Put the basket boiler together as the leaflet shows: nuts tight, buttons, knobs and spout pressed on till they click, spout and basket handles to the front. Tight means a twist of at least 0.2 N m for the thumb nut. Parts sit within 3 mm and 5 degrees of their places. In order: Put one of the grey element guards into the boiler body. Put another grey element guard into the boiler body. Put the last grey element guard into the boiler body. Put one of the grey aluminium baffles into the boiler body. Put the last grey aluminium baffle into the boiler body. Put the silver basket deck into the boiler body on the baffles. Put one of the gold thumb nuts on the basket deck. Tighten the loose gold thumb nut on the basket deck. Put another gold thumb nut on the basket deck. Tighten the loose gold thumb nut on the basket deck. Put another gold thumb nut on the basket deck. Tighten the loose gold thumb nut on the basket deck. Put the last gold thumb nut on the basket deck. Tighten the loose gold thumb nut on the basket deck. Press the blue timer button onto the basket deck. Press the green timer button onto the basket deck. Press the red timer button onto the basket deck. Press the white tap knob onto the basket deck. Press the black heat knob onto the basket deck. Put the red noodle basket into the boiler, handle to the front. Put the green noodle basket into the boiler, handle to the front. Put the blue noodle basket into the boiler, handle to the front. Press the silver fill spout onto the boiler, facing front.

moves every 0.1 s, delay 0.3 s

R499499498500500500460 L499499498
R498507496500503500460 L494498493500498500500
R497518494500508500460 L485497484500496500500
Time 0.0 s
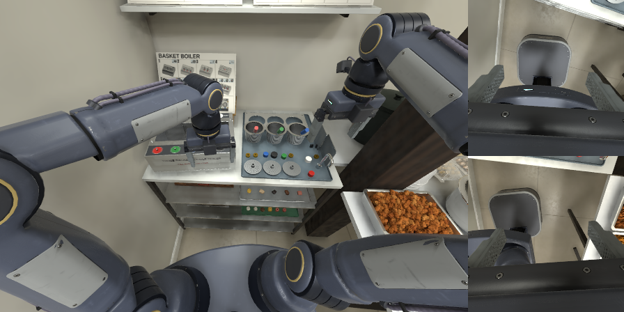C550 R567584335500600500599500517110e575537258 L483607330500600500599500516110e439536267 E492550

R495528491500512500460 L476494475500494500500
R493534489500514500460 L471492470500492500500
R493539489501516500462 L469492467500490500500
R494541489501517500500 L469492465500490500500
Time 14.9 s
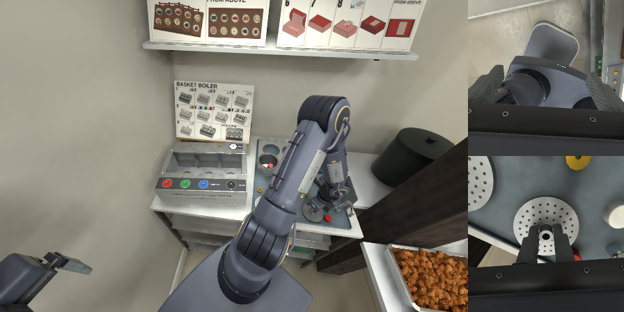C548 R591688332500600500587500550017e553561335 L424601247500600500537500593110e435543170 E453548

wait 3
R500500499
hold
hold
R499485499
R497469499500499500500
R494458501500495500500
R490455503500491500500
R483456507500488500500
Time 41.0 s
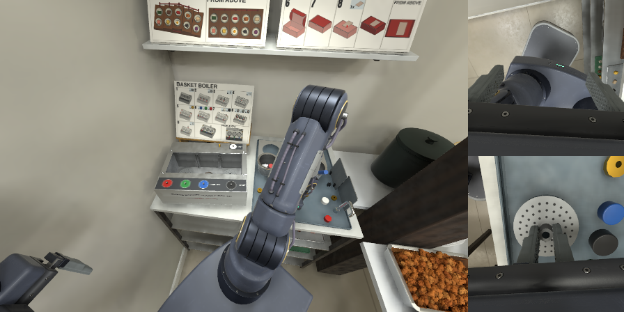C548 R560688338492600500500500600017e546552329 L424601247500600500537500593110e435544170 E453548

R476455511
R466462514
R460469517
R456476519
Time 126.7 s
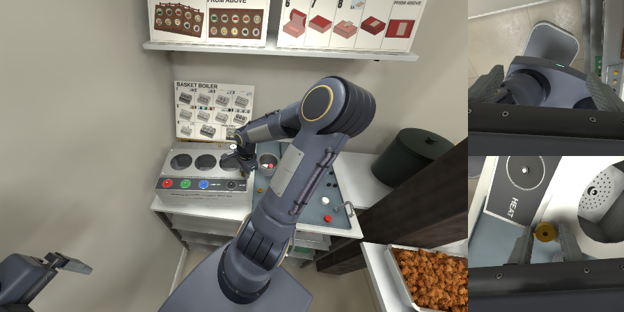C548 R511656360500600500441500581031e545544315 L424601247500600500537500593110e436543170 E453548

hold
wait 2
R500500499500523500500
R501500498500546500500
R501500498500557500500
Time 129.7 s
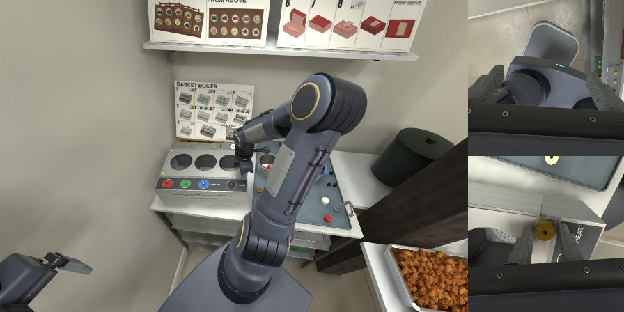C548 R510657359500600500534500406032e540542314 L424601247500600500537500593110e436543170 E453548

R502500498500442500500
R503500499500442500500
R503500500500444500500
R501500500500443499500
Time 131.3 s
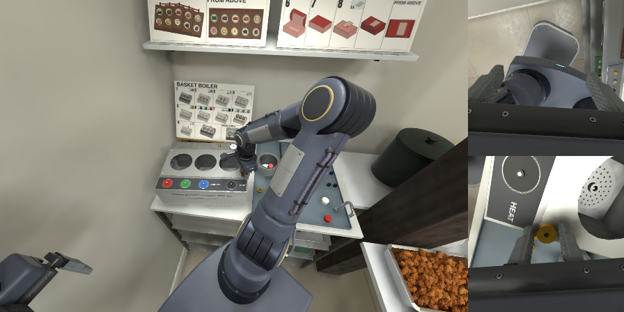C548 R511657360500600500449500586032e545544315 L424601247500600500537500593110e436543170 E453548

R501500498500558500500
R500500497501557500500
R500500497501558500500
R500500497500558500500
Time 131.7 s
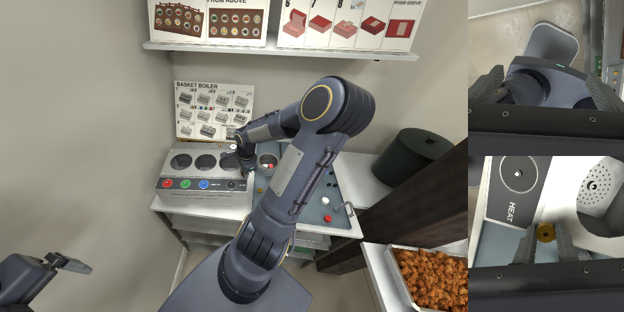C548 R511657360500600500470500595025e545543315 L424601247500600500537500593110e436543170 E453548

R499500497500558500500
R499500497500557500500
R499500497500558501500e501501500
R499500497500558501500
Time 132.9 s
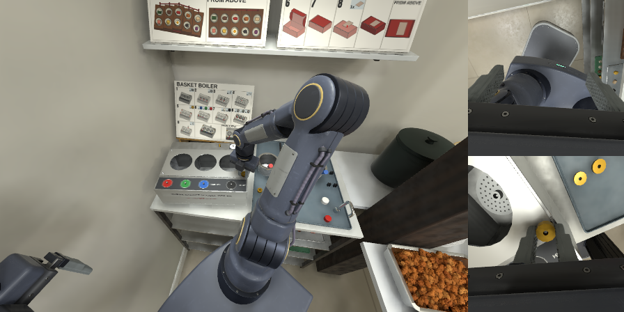C548 R510657359501600500581499441023e541542314 L424601247500600500537500593110e436543170 E453548

R500500500500550500500
R500500499500511500500
R500500498500469500500
R500499498500447500500e505501499
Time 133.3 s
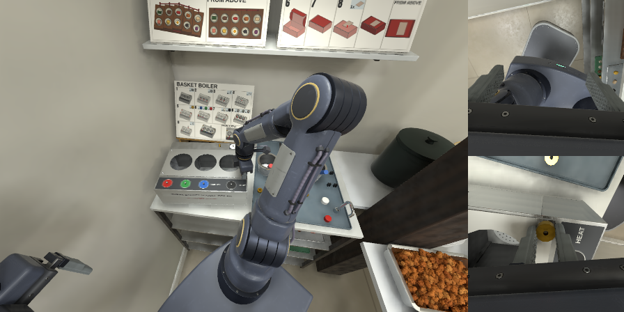C548 R510657359501600500511500401023e540542314 L424601247500600500537500593110e436543170 E453548

R501499498500442500500
R502500498500443500500
R501499498500443500500
R501499498500443500500
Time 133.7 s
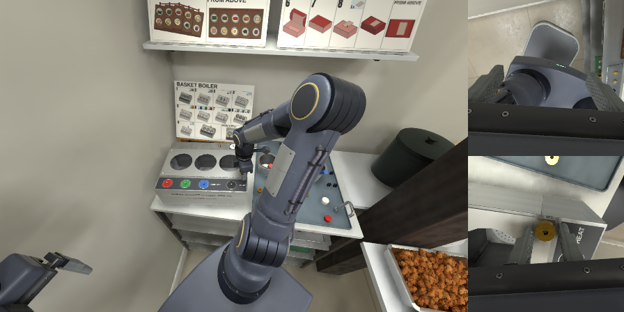C548 R510657359501600500534500406033e540542314 L424601247500600500537500593110e436543170 E453548

R502499498500443500500
R502500499500443500500
R501500500499442500500
R501499500499443499500
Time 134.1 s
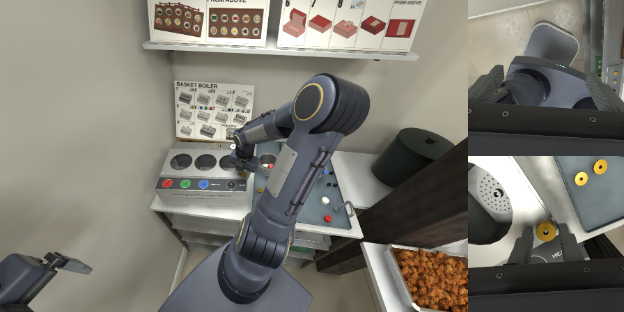C548 R510657359501600500588500452033e541542313 L424601247500600500537500593110e436543170 E453548

R501499500500443500500e505502501
R502499500500443500500
R502499500500444500500
R501499501500442500500
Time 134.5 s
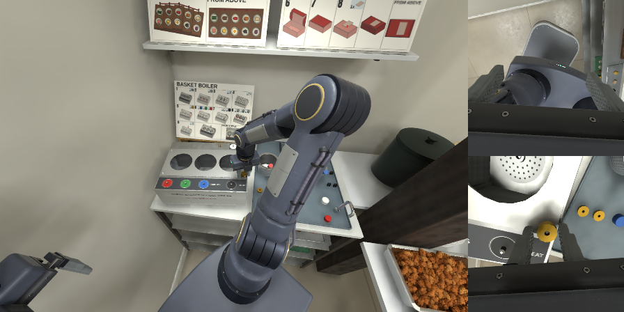C548 R511657359500600500591500542033e542542314 L424601247500600500537500593110e436543170 E453548

R500499501500443500500
R501500501500442500500
R501500501500442500480e506503503
R500500501500442500500
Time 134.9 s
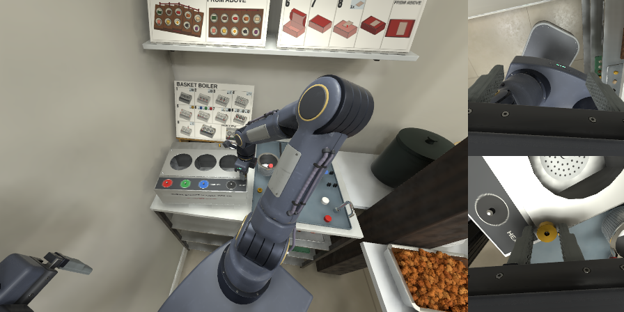C548 R511657359500600500530500595033e543543314 L424601247500600500537500593110e436543170 E453548

R500499501500447500500
R500499500500466500500
R500499499501487500500
hold
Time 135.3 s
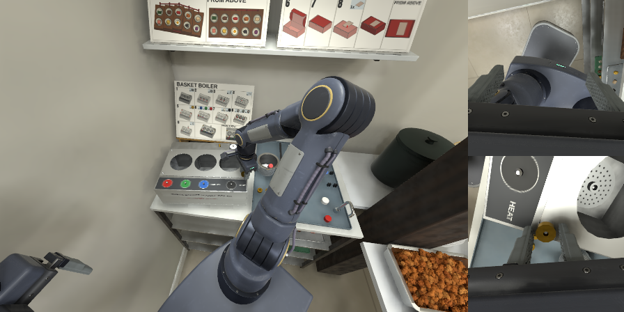C548 R511657360500600500449500586033e545544315 L424601247500600500537500593110e436543170 E453548

R500500499500500500500
hold
hold
hold
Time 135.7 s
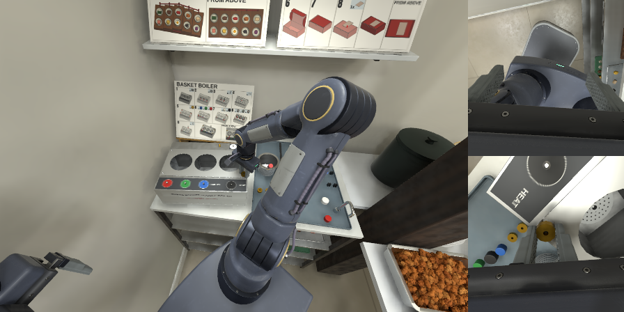C548 R511657360500600500426500567023e546544315 L424601247500600500537500593110e436543170 E453548

hold
R500500499500523500500
R501500498500546500500
R501500497500556500500
R500500497500557500500
R500501497500558500500
R500501497500557500500
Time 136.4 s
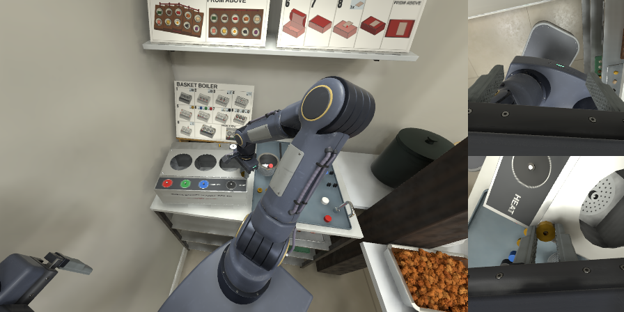C548 R512657360500600500442500581023e545544315 L424601247500600500537500593110e436543170 E453548

R500501497501558500500e500500499
R499501497501557500500
R499501498500557500500
R499501498500557500500
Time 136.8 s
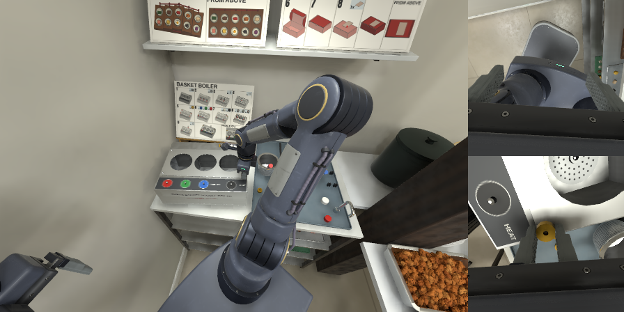C548 R512657359500600500531500595023e543543314 L424601247500600500537500593110e436543170 E453548

R499501498500557501500
R499501499500557501500
R499501499500557500500
R499501499500557500500
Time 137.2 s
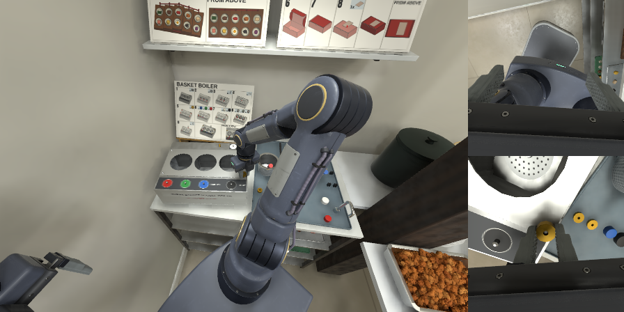C548 R511657359501600500591499540023e542542314 L424601247500600500537500593110e436543170 E453548

R499501499500557500500
R499501500500557500500
R499501500501558500500
R499501500501558500514
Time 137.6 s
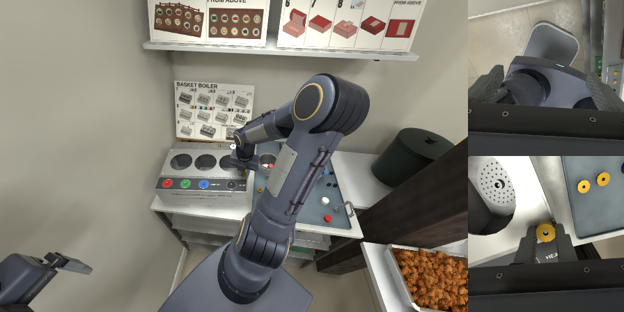C548 R510657359501600500592500460023e541542314 L424601247500600500537500593110e436543170 E453548

R499501500501558500510e501501502
R500501500500552501500
R500501500500527501500
R500499499500484499500
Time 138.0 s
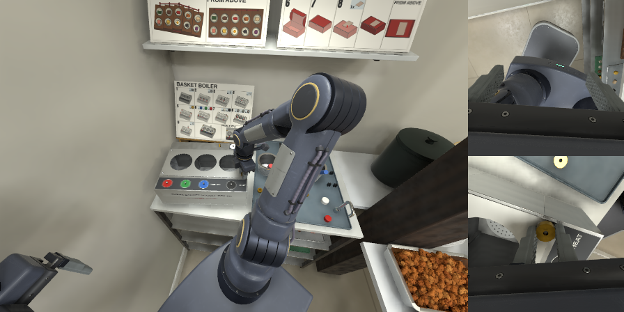C548 R510657359501600500531500405023e540542314 L424601247500600500537500593110e436543170 E453548

hold
hold
hold
hold
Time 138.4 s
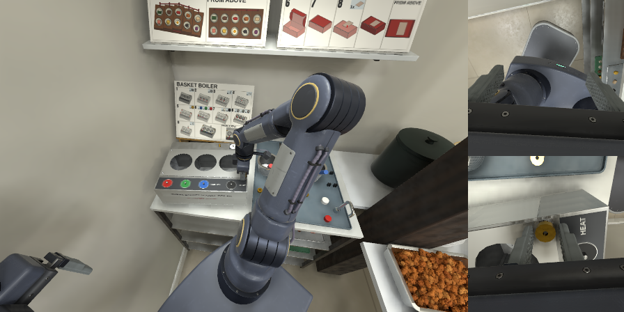C548 R510657360501600500500500400033e540542315 L424601247500600500537500593110e436543170 E453548

R500500498500477500500
R501499498500454500500
R501499498499443500500
R501499498499443500480
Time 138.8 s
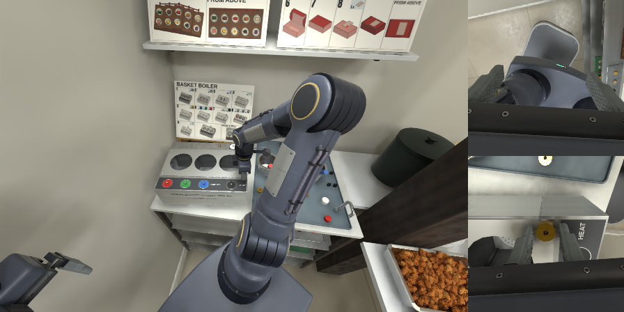C548 R510657360501600500511500401033e540542314 L424601247500600500537500593110e436543170 E453548

R501500498499443500500
R501500498500446500500
R501500499500465500500
hold
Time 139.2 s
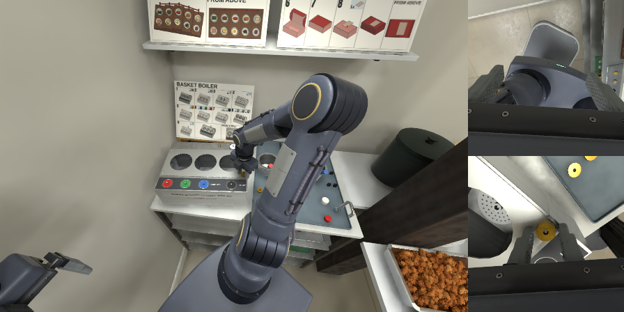C548 R510657359501600500579499439033e540542314 L424601247500600500537500593110e436543170 E453548

R500499500500498500500
hold
hold
hold
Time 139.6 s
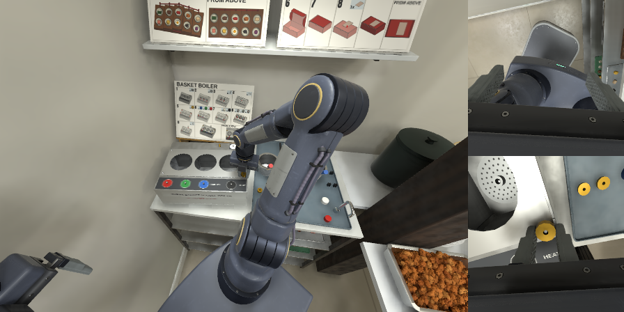C548 R511657359501600500597499476024e541542314 L424601247500600500537500593110e436543170 E453548

R499499500500523500500
R499499501501546500500
R499500501501558500500
R499500500501555501500
R499500500500542501500
R499500500500529500500
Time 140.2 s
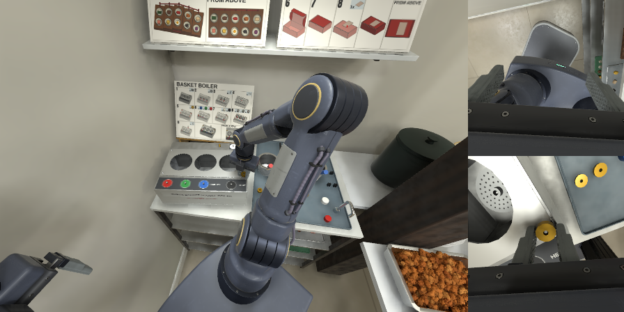C548 R510657359501600500585499447025e540542314 L424601247500600500537500593110e436543170 E453548

R501499499500493500500
hold
hold
R500499499
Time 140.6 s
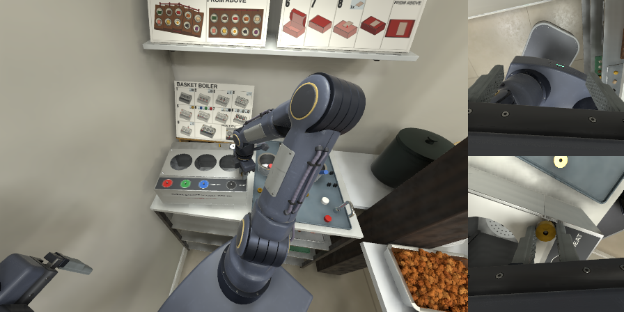C548 R510657359501600500538499408025e539542314 L424601247500600500537500593110e436543170 E453548

hold
R500499499500501500500
R500500499500506500500
R500500499500510500500
R500499500500513500500
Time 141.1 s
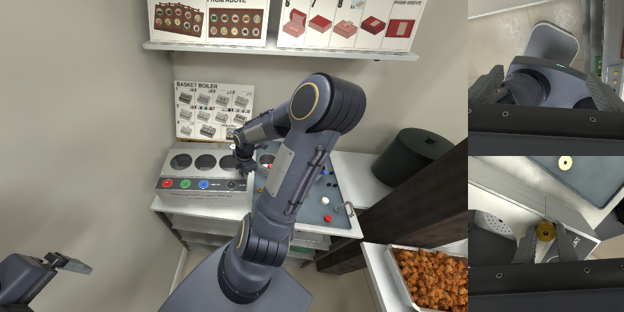C548 R510657359501600500551500414024e539542314 L424601247500600500537500593110e436543170 E453548

R500499500500512500500
R500499500501509500500
R500499500501506500500
R500499500500505500500
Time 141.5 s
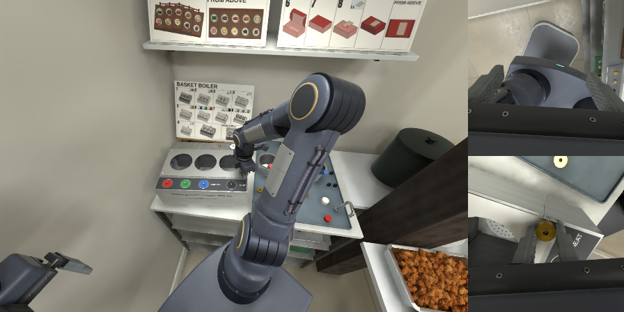C548 R510657359501600500539500408025e539542314 L424601247500600500537500593110e436543170 E453548

R500499499500504500500
R500499499500504500500
R500499499500505500500
R500499500500509500500
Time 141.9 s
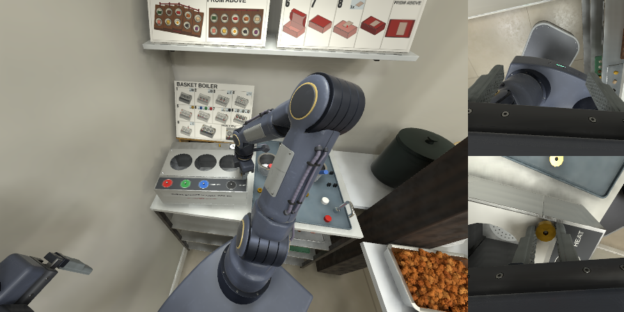C548 R510657359501600500532500405025e539542314 L424601247500600500537500593110e436543170 E453548

R500499500500511500500
R500499499501512500500
R500499499501512500500
R500499499500512500500
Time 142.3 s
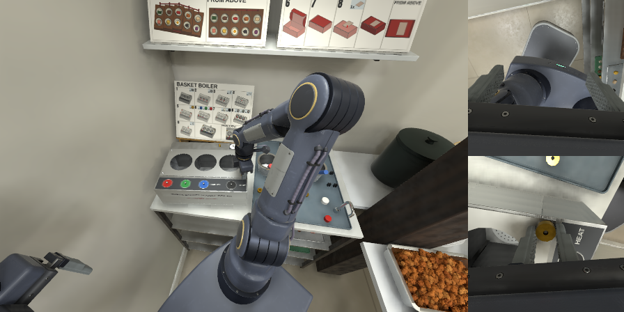C548 R510657359501600500522500403025e539542314 L424601247500600500537500593110e436543170 E453548

R501499499500512500500
R501499499500512500500
R501499499500512500500
R501500499500511500500
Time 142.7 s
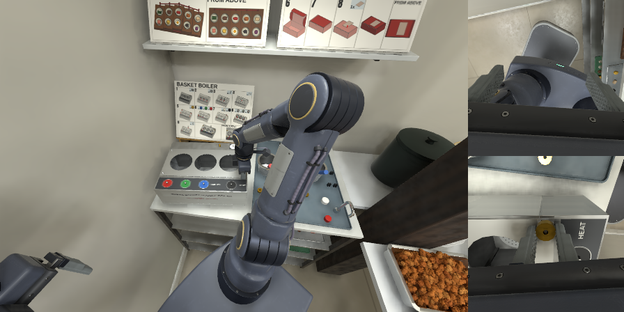C548 R510657359501600500505500400024e539542314 L424601247500600500537500593110e436543170 E453548

R501500499500511500500
R500499499500499500500
hold
hold
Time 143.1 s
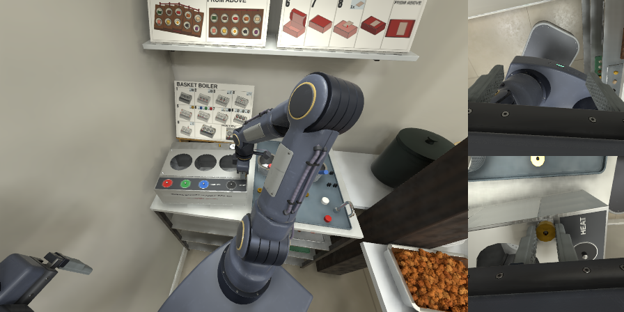C548 R510657360501600500489500401023e539542314 L424601247500600500537500593110e436543170 E453548

hold
hold
R500499499500500500514
hold
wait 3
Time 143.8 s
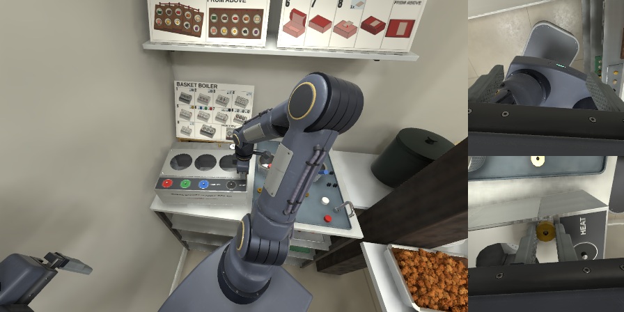C548 R510657360501600500492500400023e539542314 L424601247500600500537500593110e436543170 E453548

hold
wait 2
R501486499
R502471499500499499500
R511462498500499498500
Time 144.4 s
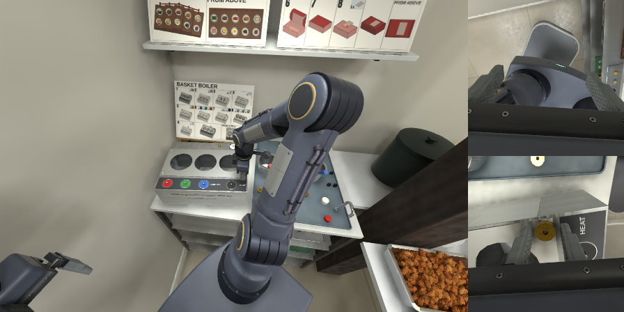C548 R510657360501600500492500400037e539542314 L424601247500600500537500593110e436543170 E453548

R522462498500498498505
R535469499500498498500
R545478500499499497500
R548489498499499497500
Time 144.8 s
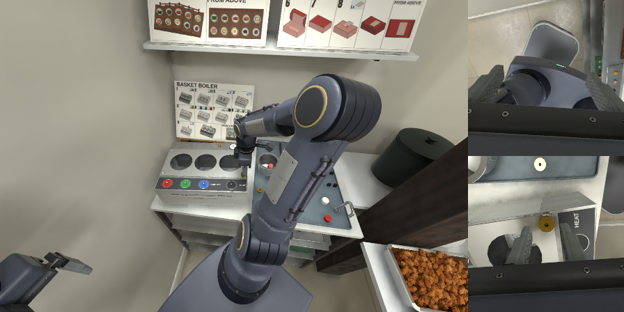C548 R513645359503600500492501400037e539539306 L424601247500600500537500593110e436543170 E453548

R550496497500499498505
R552499495500499498497
R554500494500499497500
R554501495500499497500
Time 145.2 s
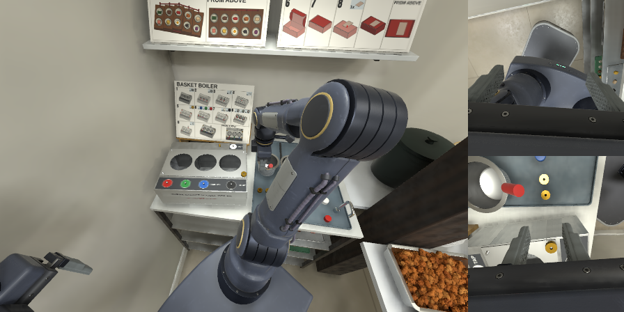C548 R531637360506600500495500400042e538536295 L424601247500600500537500593110e436543170 E453548

R555502496500499497500
R554506495499499498500
R552510495500498498500
R549518494500498497500
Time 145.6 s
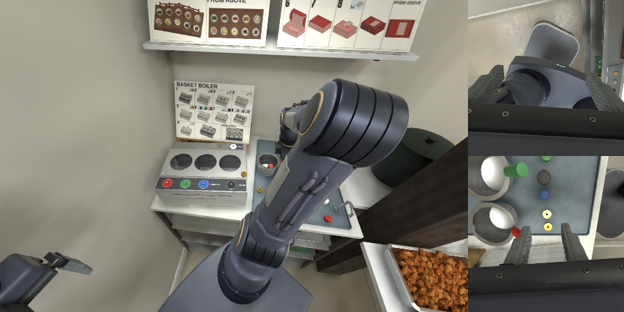C548 R554637358509600500496501400039e537535294 L424601247500600500537500593110e436543170 E453548

R543525494500499496500
R535534496500499496500
R525541498500499497500
R517547499500499498500
